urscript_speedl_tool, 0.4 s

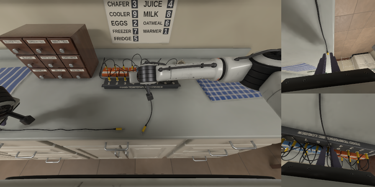R 6 394 442, -7 70 71, -100 0 -10, 17. L -582 399 158, -71 71 -1, 2 0 -100, 17. Base. Head 0 50. Camera 450, 0 77 64, 100 0 0

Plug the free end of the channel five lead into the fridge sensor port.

speedl(in_tool([0.001, 0.004, -0.123, 0.00, 0.00, 0.00]), a=5) # right
rq_move(222) # right
speedl(in_tool([0.000, 0.000, 0.000, 0.00, 0.00, 0.00]), a=5) # left
rq_move(222) # left
set_base([0.000, 0.000, 0.000])
set_head([0.00, 0.00])
